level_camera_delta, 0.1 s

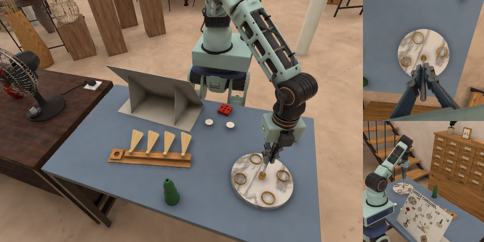R 236 613 386, 0 100 0, 100 0 3, 7. Base. Camera 771, -6 73 68, 100 9 0

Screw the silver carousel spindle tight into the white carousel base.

R500500500500556500493 B500500500
